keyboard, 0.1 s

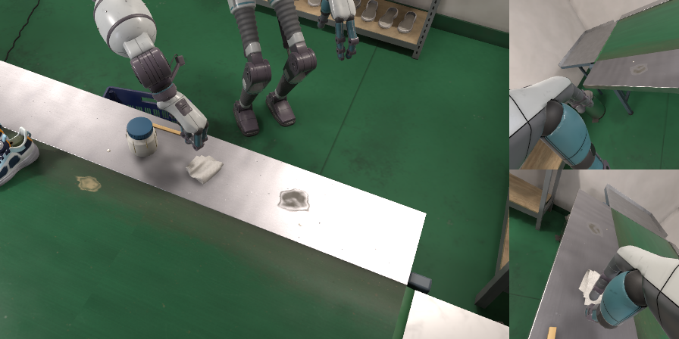R -134 1136 947, -2 100 2, 76 3 -65, 0, tips 21 43 153, 24 73 155, 9 54 93. L 259 944 1185, 0 100 0, -37 0 93, 119, tips 22 14 152, 30 -130 154, 6 -130 154. Camera 1997, 3 80 60, 100 -4 0

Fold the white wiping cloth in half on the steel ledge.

R> d6 r1 s2 e1 thumb 0 2 0 index 0 1 0
